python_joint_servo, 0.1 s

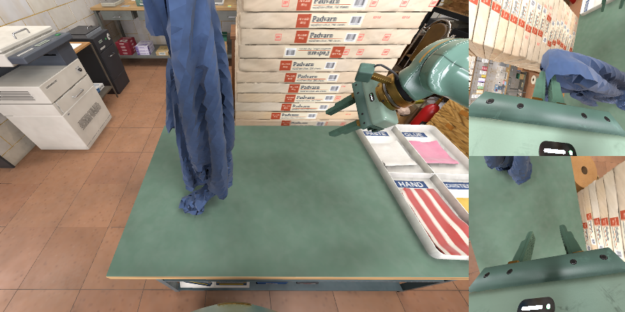R joints 73 63 -60 109 112 -82 -29, 505 -252 1170, 39 42 -82, 91 0 42, 50. L joints 100 40 -51 114 101 -95 -5, 490 99 1449, 74 -50 -46, -53 1 -85, 7. Torso joints 436. Base. Head 0 48. Camera 116 0 1472, 67 0 -74, 0 -100 0
right.servo_j([1.280, 1.101, -1.054, 1.901, 1.946, -1.432, -0.509])
right.gripper.move(0.050)
left.servo_j([1.748, 0.697, -0.893, 1.991, 1.758, -1.659, -0.087])
left.gripper.move(0.007)
torso.move(0.436)
base.move(0.000, 0.000, 0.000)
head.move(0.001, 0.836)

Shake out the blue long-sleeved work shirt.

left.servo_j([1.816, 0.636, -0.863, 1.913, 1.722, -1.647, -0.146])
left.gripper.move(0.006)
head.move(0.000, 0.836)
